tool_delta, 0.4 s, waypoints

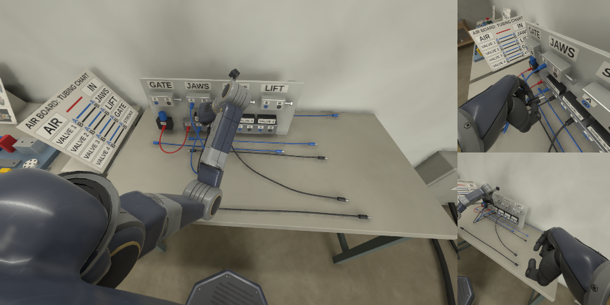R 573 243 49, -40 90 19, -13 -26 96, 10, tips 17 29 106, 18 64 108, 6 44 74, -10 40 66, -21 39 59. L -64 463 566, 11 90 42, 97 -1 -23, 1, tips 19 -36 106, 18 -59 108, 7 -45 63, -10 -42 56, -22 -42 51. Base. Head 24 50. Camera 1514, 0 77 64, 100 0 0

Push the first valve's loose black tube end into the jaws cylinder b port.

R500500500500500500499t500501499i500500500m500500500r500500500l500501499 L528447525510499483499t502479486i505521486m500501500r500500500l500500500 B500500500
